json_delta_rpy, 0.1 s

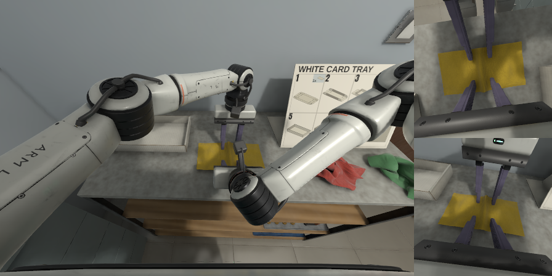R 411 -84 913, 70 -2 -71, -3 -100 0, 42. L 496 -89 910, -16 0 -99, 2 100 0, 43. Base. Head 0 49. Camera 147 0 1351, 66 0 -75, 0 -100 0

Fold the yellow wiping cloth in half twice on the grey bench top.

{"right": {"grip": 0.27}, "left": {"grip": 0.28}}
